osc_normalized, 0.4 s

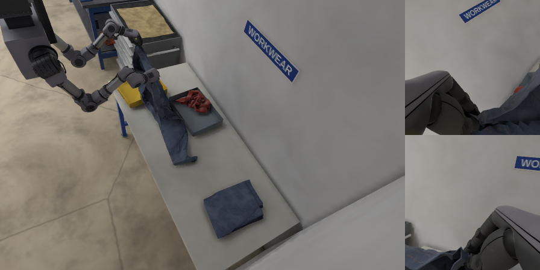R 616 -170 1217, 40 51 -76, 90 -5 44, 0, tips 11 38 124, 21 48 125, 5 50 127, -11 47 122, -28 48 109. L 633 132 1228, 40 -19 -90, -81 38 -44, 0, tips 11 -41 123, 21 -49 125, 5 -51 127, -11 -47 122, -28 -48 109. Base. Camera 106 -1370 2415, 39 43 -81, 86 -48 16

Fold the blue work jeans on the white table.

[0.091, 0.014, 0.296, 0.131, -0.032, -0.088, 1.00, 0.000, 0.000, 0.000, 0.000, 0.000, 0.000, 0.000, 0.000, 0.000, 0.000, 0.000, 0.000, 0.000, 0.000, 0.000, 0.001, 0.119, 0.235, -0.018, -0.045, 0.118, 1.00, 0.000, 0.000, 0.000, 0.000, 0.000, 0.000, 0.000, 0.000, 0.000, 0.000, 0.000, 0.000, 0.000, 0.000, 0.000, 0.000, 0.000, 0.000]
